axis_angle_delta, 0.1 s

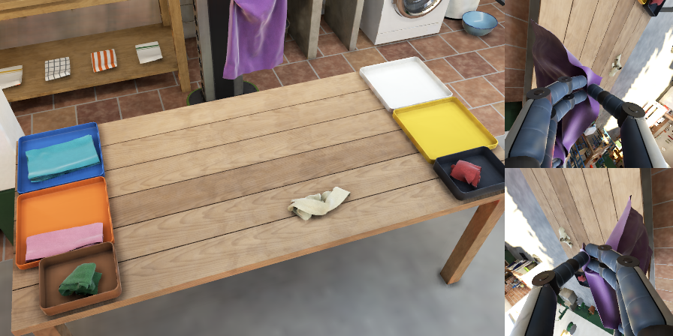R 567 -122 527, 55 0 -84, -81 25 -53, 0, tips 0 -9 146, 12 4 148, -12 4 147. L 567 99 527, 53 0 -85, 82 26 51, 0, tips 0 7 145, 12 -12 146, -12 -10 147. Base. Camera 2213 -543 1393, -64 20 -74, 31 95 0

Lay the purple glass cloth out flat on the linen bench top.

right position: 0.3 0.2 -0.1; rotation: -0.64 0.65 -0.42 0.1; thumb: 0.0 1.1 -0.5; index: 0.0 -0.9 -0.4; middle: 0.0 -0.7 -0.3
left position: 0.3 0.2 -0.1; rotation: -0.85 0.52 -0.03 0.2; gripper: 0.0; thumb: 0.0 -0.8 -0.3; index: 0.0 0.4 -0.1; middle: 0.0 0.8 -0.3
base: 0.0 0.0 0.0
